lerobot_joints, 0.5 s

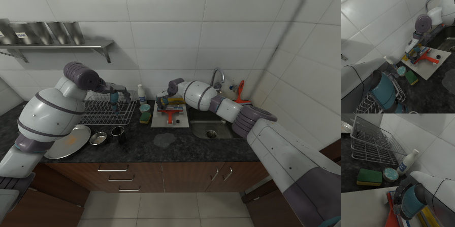R joints 88 17 -74 64 72 -52 -6, 890 59 74, 0 0 -100, 67 75 0, 19, tips 21 40 152, 33 79 154, 9 79 154. L joints 56 45 -20 117 50 -92 21, 689 272 245, 0 0 -100, -97 26 0, 86, tips 21 -5 153, 30 -111 155, 6 -112 154. Torso joints 508. Base. Head 0 42. Camera 181 0 644, 74 0 -67, 0 -100 0
{"right_j1.pos": 88.1, "right_j2.pos": 17.4, "right_j3.pos": -74.4, "right_j4.pos": 63.6, "right_j5.pos": 71.7, "right_j6.pos": -52.2, "right_j7.pos": -5.7, "right_grip.pos": 16, "right_thumb_x.pos": 20.8, "right_thumb_y.pos": 39.5, "right_thumb_z.pos": 152.2, "right_index_x.pos": 33.5, "right_index_y.pos": 79.4, "right_index_z.pos": 154.0, "right_middle_x.pos": 9.3, "right_middle_y.pos": 78.8, "right_middle_z.pos": 153.6, "left_j1.pos": 56.5, "left_j2.pos": 44.9, "left_j3.pos": -20.4, "left_j4.pos": 116.6, "left_j5.pos": 49.7, "left_j6.pos": -91.9, "left_j7.pos": 21.1, "left_grip.pos": 72, "left_thumb_x.pos": 20.9, "left_thumb_y.pos": -4.9, "left_thumb_z.pos": 153.1, "left_index_x.pos": 30.1, "left_index_y.pos": -111.0, "left_index_z.pos": 154.8, "left_middle_x.pos": 5.8, "left_middle_y.pos": -111.5, "left_middle_z.pos": 154.5, "t1.pos": 507.6, "forward.pos": 0.0, "left.pos": 0.0, "turn_left.pos": 0.0, "pan.pos": -0.1, "tilt.pos": 42.1}

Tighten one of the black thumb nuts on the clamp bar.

{"right_j1.pos": 86.7, "right_j2.pos": 15.5, "right_j3.pos": -75.6, "right_j4.pos": 71.7, "right_j5.pos": 38.5, "right_j6.pos": -66.4, "right_j7.pos": 53.0, "right_grip.pos": 3, "right_thumb_x.pos": 23.2, "right_thumb_y.pos": 51.0, "right_thumb_z.pos": 149.2, "right_index_x.pos": 32.4, "right_index_y.pos": 72.5, "right_index_z.pos": 152.3, "right_middle_x.pos": 8.4, "right_middle_y.pos": 71.8, "right_middle_z.pos": 151.9, "left_j1.pos": 56.4, "left_j2.pos": 44.9, "left_j3.pos": -20.4, "left_j4.pos": 116.5, "left_j5.pos": 49.7, "left_j6.pos": -91.8, "left_j7.pos": 21.1, "left_grip.pos": 73, "left_thumb_x.pos": 21.0, "left_thumb_y.pos": -4.5, "left_thumb_z.pos": 153.1, "left_index_x.pos": 30.0, "left_index_y.pos": -111.3, "left_index_z.pos": 154.8, "left_middle_x.pos": 5.9, "left_middle_y.pos": -111.8, "left_middle_z.pos": 154.5, "t1.pos": 507.7, "forward.pos": 0.0, "left.pos": 0.0, "turn_left.pos": 0.0, "pan.pos": -0.1, "tilt.pos": 42.1}
